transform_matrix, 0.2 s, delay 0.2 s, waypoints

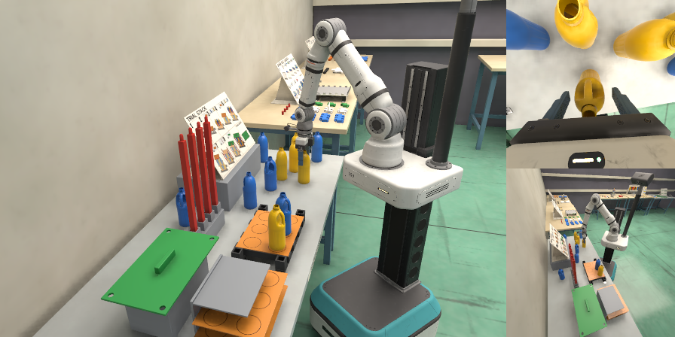R 125 -391 121, 0 0 -100, -84 -54 0, 80. Base. Camera 1151 886 868, -45 -78 -43, -85 52 -5
matrix: 0.539 -0.842 0.000 0.125 -0.842 -0.539 0.000 -0.391 0.000 0.000 -1.000 0.121; gripper: 0.080
base: 0.000 0.000 0.000

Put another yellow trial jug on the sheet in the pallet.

matrix: 0.539 -0.842 0.000 0.125 -0.842 -0.539 -0.002 -0.391 0.001 0.001 -1.000 0.107
